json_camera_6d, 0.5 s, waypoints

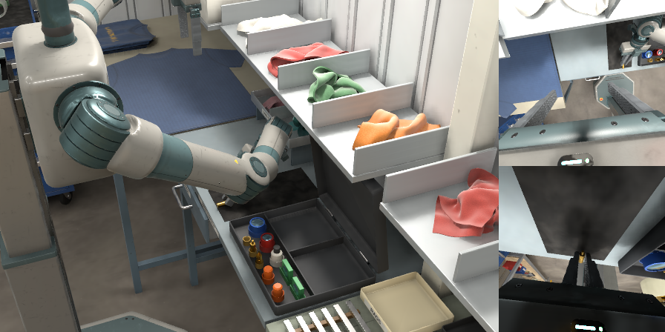R -63 101 1875, -56 78 29, 36 53 -77, 15. L -176 -371 1867, 2 82 58, 35 53 -77, 128. Base. Camera 1191, -2 -81 -58
{"right": {"position": [-0.063, 0.101, 1.875], "rotation": [0.751, 0.325, 0.574, 0.355, 0.534, -0.767], "gripper": 0.015}, "left": {"position": [-0.176, -0.371, 1.867], "rotation": [0.936, -0.220, 0.277, 0.353, 0.534, -0.768], "gripper": 0.128}, "base": [0.000, 0.000, 0.000]}

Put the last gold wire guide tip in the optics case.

{"right": {"position": [-0.057, 0.086, 1.846], "rotation": [0.875, 0.099, 0.474, 0.355, 0.534, -0.767], "gripper": 0.010}, "left": {"position": [-0.176, -0.371, 1.867], "rotation": [0.936, -0.220, 0.276, 0.353, 0.534, -0.768], "gripper": 0.128}, "base": [0.000, 0.000, 0.000]}
